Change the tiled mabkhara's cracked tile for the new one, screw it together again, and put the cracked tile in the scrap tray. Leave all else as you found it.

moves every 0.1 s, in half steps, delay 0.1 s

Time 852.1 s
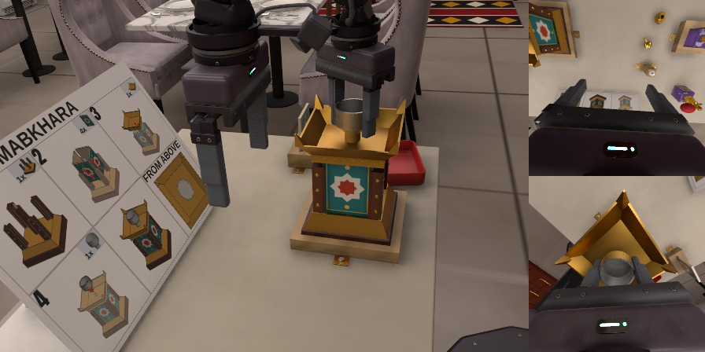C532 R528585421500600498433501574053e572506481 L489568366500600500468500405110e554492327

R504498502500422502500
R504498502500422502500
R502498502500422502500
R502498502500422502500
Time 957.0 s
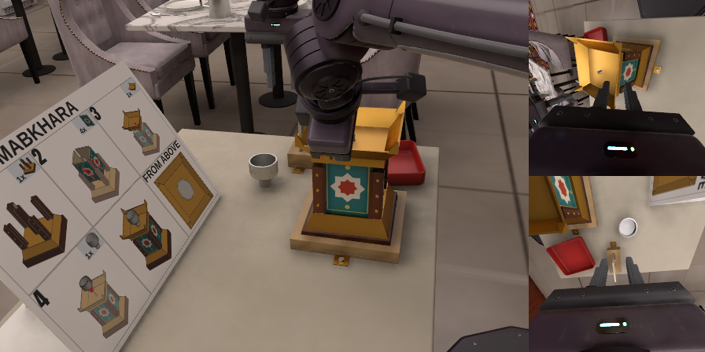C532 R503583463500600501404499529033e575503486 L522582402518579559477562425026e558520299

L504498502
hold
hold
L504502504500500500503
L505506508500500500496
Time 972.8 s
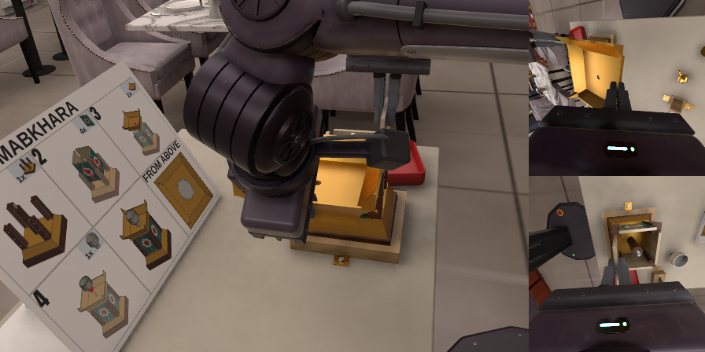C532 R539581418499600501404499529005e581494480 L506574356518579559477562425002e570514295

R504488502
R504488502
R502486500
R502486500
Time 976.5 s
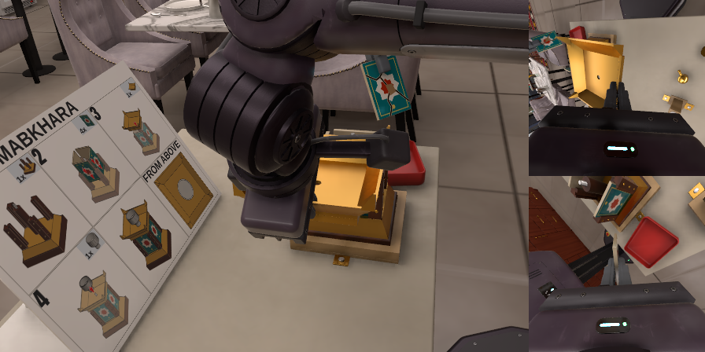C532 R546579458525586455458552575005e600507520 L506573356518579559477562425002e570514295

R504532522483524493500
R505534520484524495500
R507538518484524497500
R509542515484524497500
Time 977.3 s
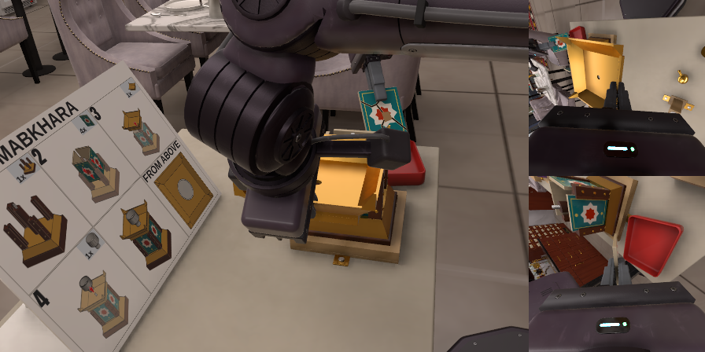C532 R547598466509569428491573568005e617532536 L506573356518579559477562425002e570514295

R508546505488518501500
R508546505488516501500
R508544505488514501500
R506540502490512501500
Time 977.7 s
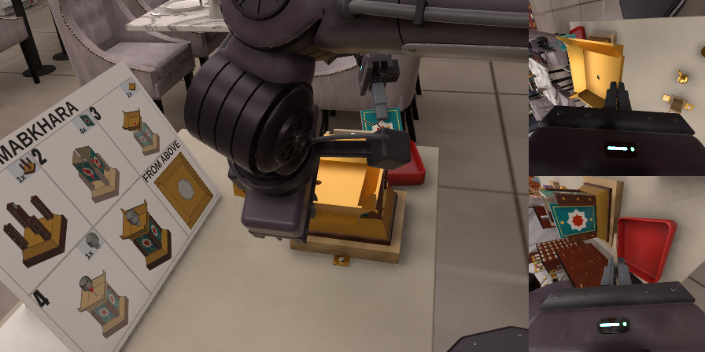C532 R549607467501563422499578563005e622538538 L506573356518579559477562425002e570514295

R506534500494510500500
R504524500496506500500
R504514500496504500500
R502506500
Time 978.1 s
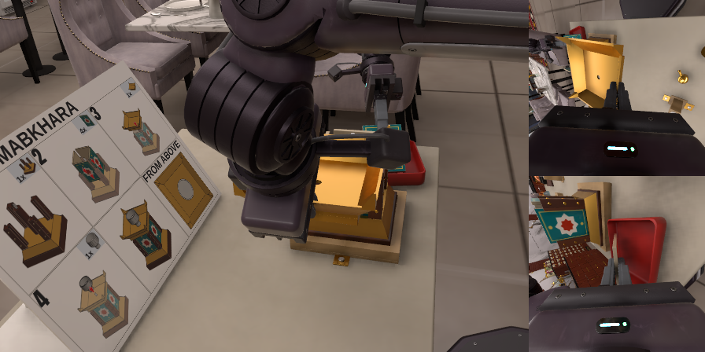C532 R549615467495558419503581558005e625542539 L506573356518579559477562425002e570514295

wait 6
R502498500
hold
hold
R502500500
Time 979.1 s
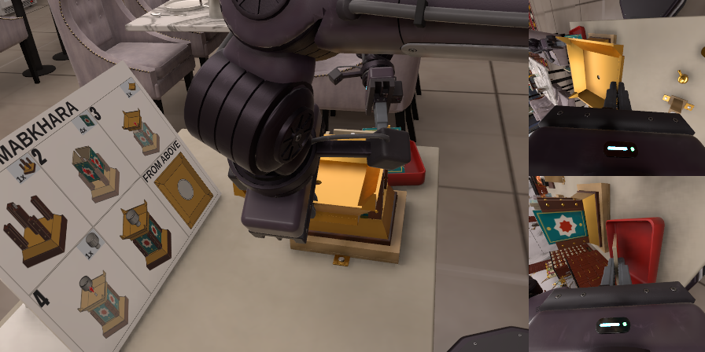C532 R549616467494557418504582557005e625542539 L506573356518579559477562425002e570514295

R502502500
R502504500
R502504500
R502504502
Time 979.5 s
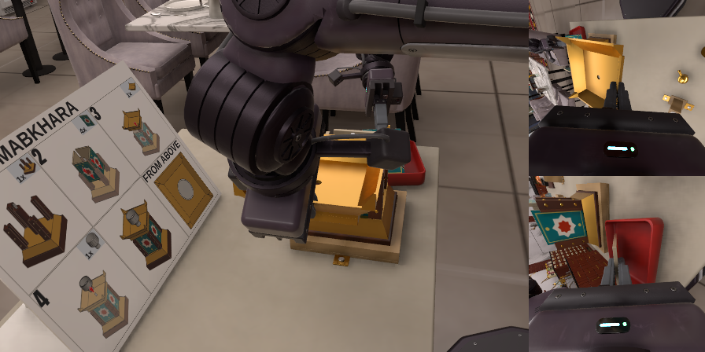C532 R549617467494557418504582557005e624543539 L506573356518579559477562425002e570514295

R502502502
R502502500
R502504500
R502506500
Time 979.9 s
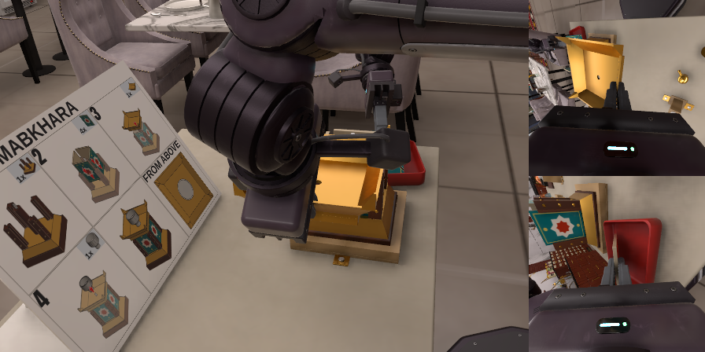C532 R549618467494557418504582557005e624543539 L506573356518579559477562425002e570514295

R502504500
R504502500
hold
hold
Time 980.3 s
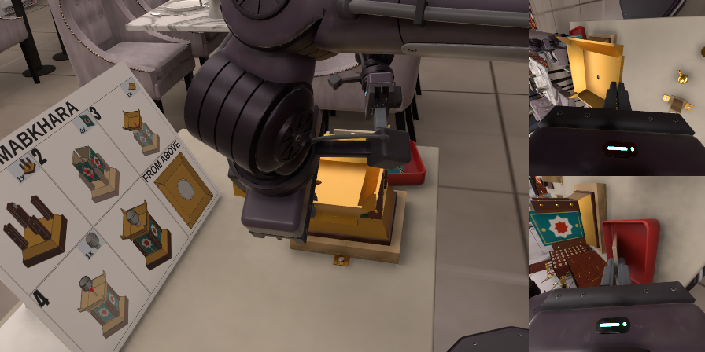C532 R549618467494557418504582557005e624543539 L506573356518579559477562425002e570514295

R502498500
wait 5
R502500502500500500515
R502500502500500500508
hold
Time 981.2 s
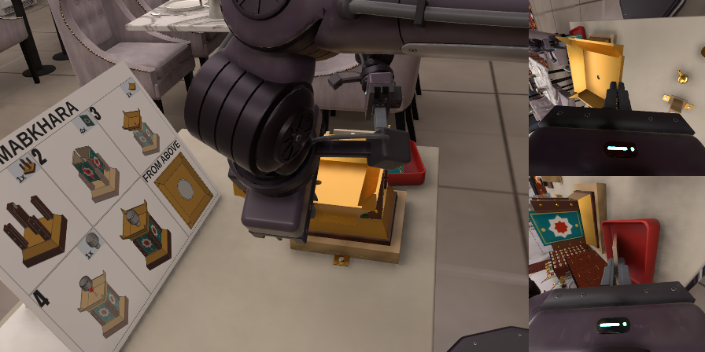C532 R549618467494557418504582557005e624543539 L506573356518579559477562425002e570514295

hold
R502498500
hold
R502498500500500502511
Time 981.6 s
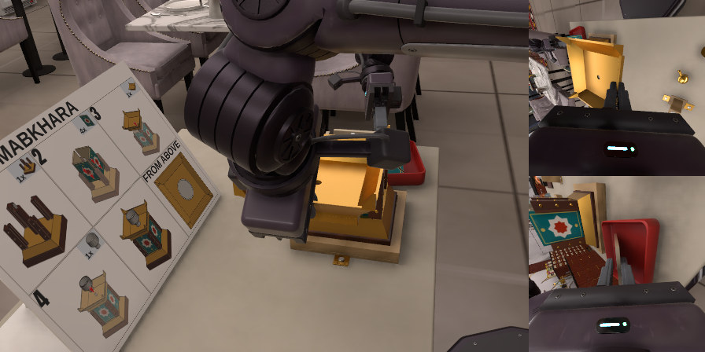C532 R549618467494557418504582557013e624543539 L506573356518579559477562425002e570514295

hold
R504498500500500500500
hold
hold
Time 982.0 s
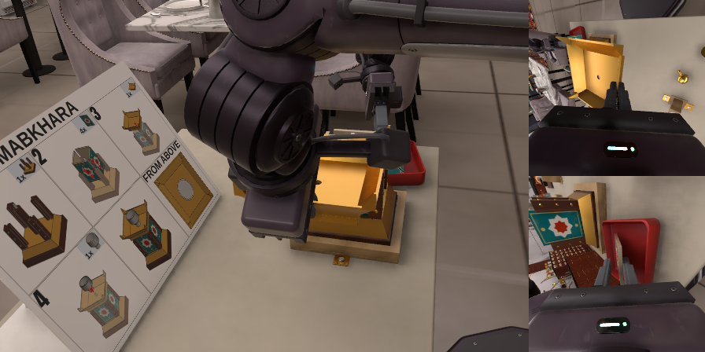C532 R549618467494557418504582557025e624543539 L506573356518579559477562425002e570514295

hold
R502500502500500500512
hold
R502498500
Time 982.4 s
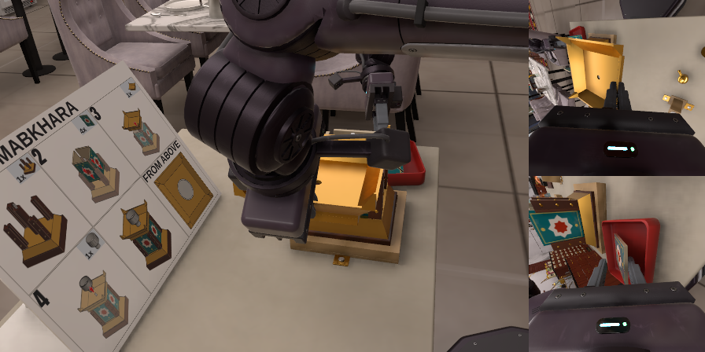C532 R549618467494557418504582557037e624543539 L506573356518579559477562425002e570514295

hold
R502498500500500500512
hold
hold
hold
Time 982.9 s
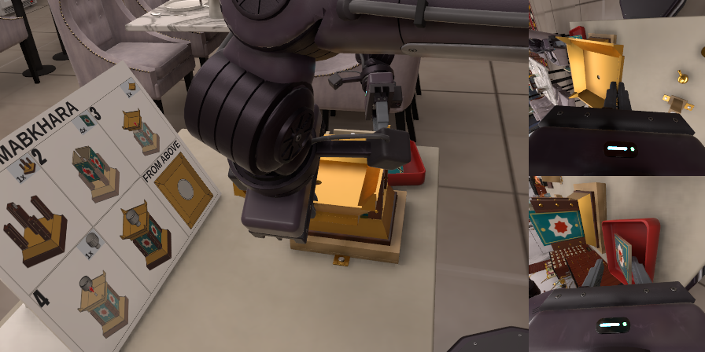C532 R549618467494557418504582557049e624543539 L506573356518579559477562425002e570514295

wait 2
R502500504508500499500
R502500506516500499500
R503500508518500499500
R503500508518500499500
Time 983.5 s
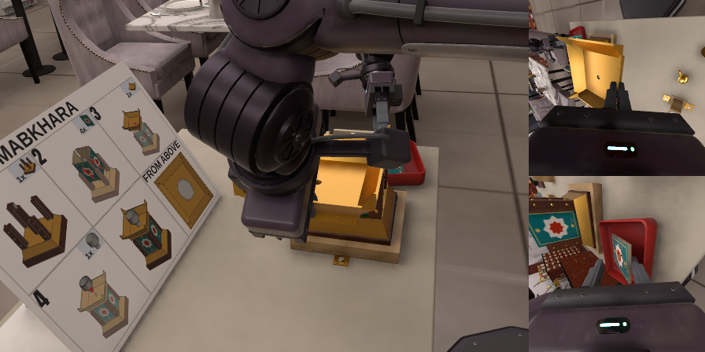C532 R549619468495565424505576565049e623542539 L506573356518579559477562425002e570514295

R503500508518500499500
R503500510518500499500
R503500512516500501500
R503498512516500501500
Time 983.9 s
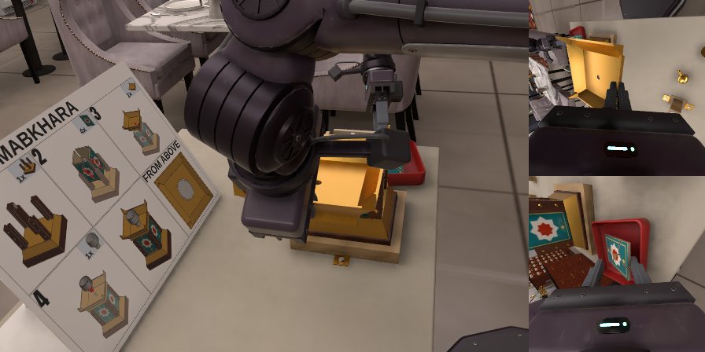C532 R549619470495573432505568573049e622540538 L506573356518579559477562425002e570514295

R503496512514500499500
R503496512514500499500
R503496512512500499500
R503492510512500499500
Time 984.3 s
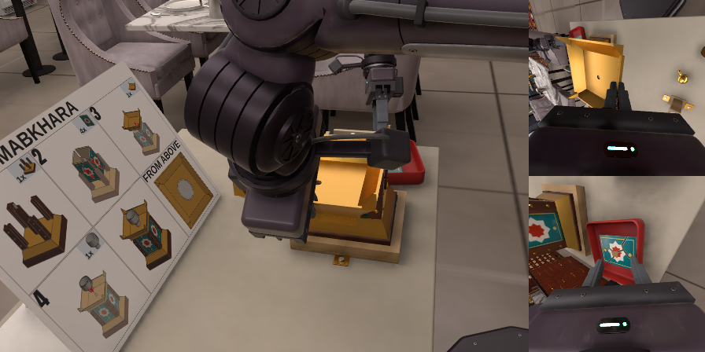C532 R550618473495581441506559581049e622537538 L506573356518579559477562425002e570514295

R503488510512500499500
R505486508510500499500
R502490506
hold
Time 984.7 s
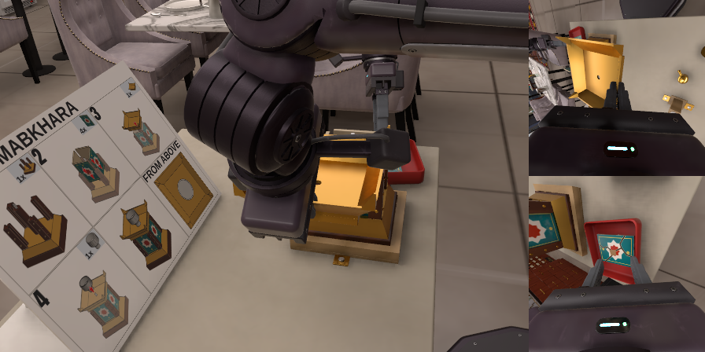C532 R550616474496585447506553585049e621536538 L506573356518579559477562425002e570514295

hold
hold
R502488502504494500503
R502478504508488499496
R498468504512482499500
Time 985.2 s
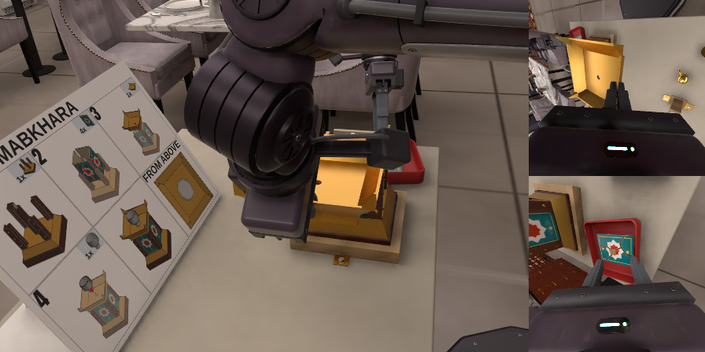C532 R550614475497586449504551586049e619534537 L506573356518579559477562425002e570514295

R496462506514478501494
R493462509514474501500e460458481
R491466509514474501493
R489472509514474501500
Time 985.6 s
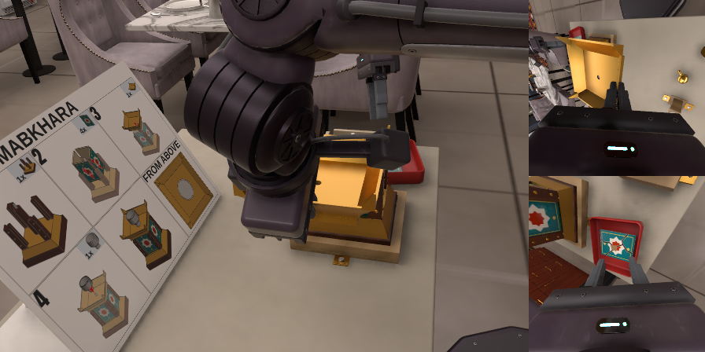C532 R549608476504590457490544589043e614528535 L506574356518579559477562425002e570514295

R489476509512474503500
R485478509512474503500
R482480507512472503497
R478482506510472505507
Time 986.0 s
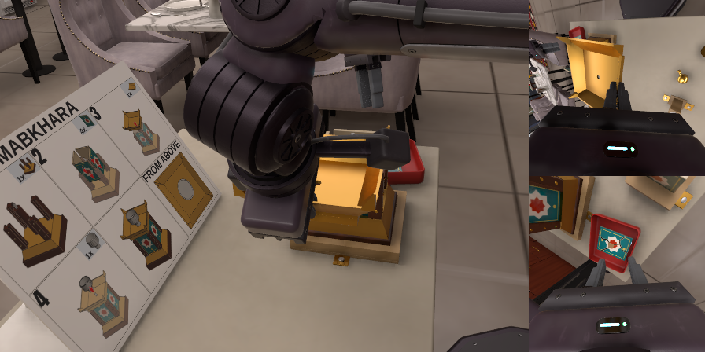C532 R545602478510594467472534590041e606521530 L506573356518579559477562425002e570514295

R474484506510474505500
R473484508510474505500
R472484506510472505497e465466462
R472486504508472505507
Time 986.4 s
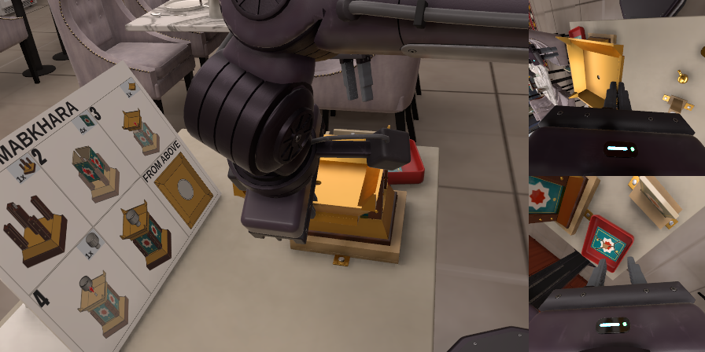C532 R539598479513597478452526584038e599515523 L506574356518579559477562425002e570514295

R470486504509474507505
R470488506509474507500
R468490506509474507500
R468492504507472508500
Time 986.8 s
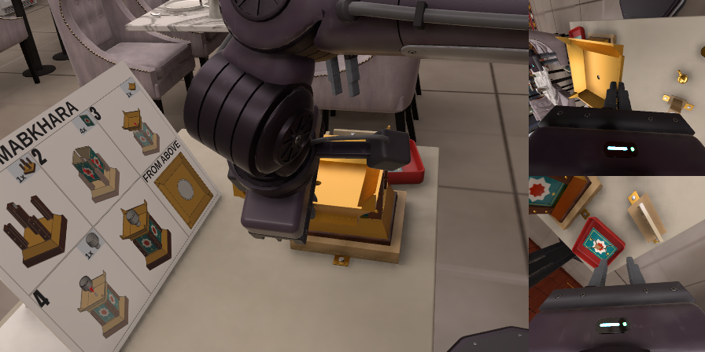C532 R531595480512599488432517572035e591509514 L506574356518579559477562425002e570514295

R468494502507472508505
R468496504507474510500
R466500505505472510500
R464504507505472508500
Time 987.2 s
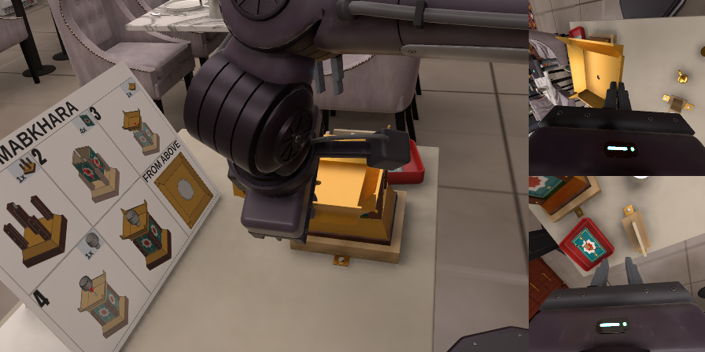C532 R523595481507600495418509557030e587507509 L506574356518579559477562425002e570514295

R464506507505474508496e478494472
R464510505505474510500
R466514505505472510497
R478522506502478506500
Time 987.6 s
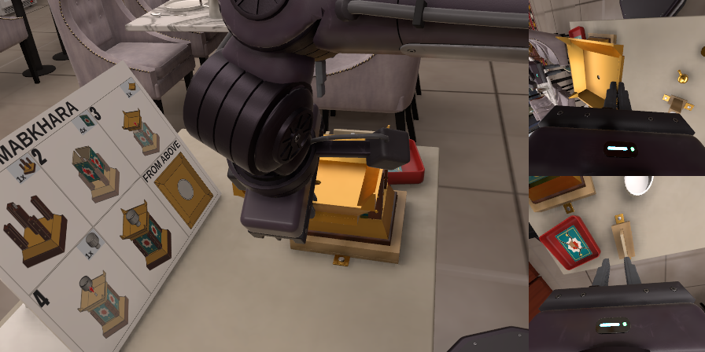C532 R515597481502600499408502538023e583506503 L506574356518579559477562425002e570514295

R490528503500486504500
R498524502500492502500
R502514502e492518503
R502506500
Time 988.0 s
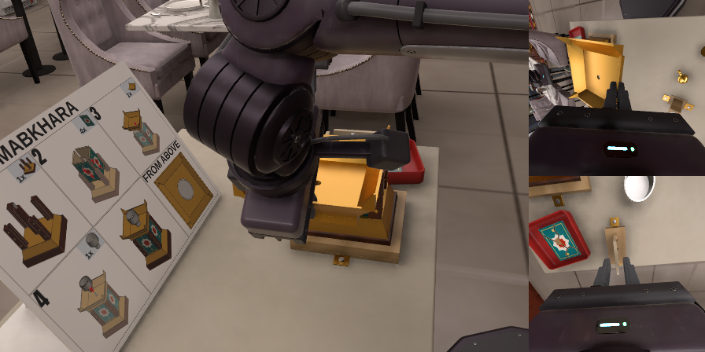C532 R512602482500600500404500529023e581508503 L506574356518579559477562425002e570514295

R504500502500500500503
R504498502
hold
hold
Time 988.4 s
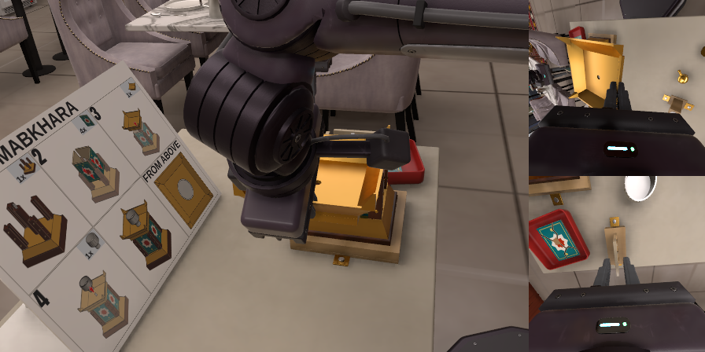C532 R512602482500600500404500528023e581509504 L506573356518579559477562425002e570514295

R502500500498500502496
hold
R504498502500500500500
R502498502500500500506
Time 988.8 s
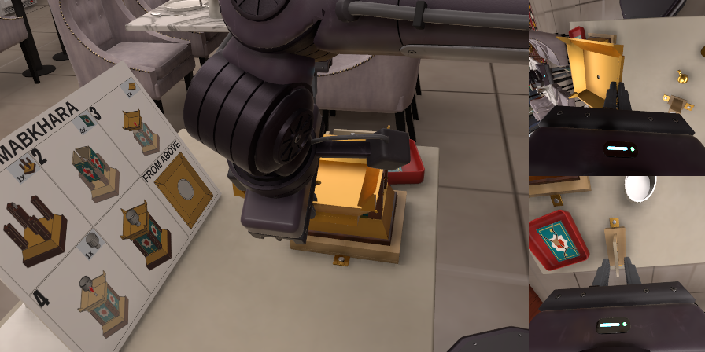C532 R512603482499600500404500528026e581510505 L506573356518579559477562425002e570514295

hold
hold
R504502502
R504508502500500500497
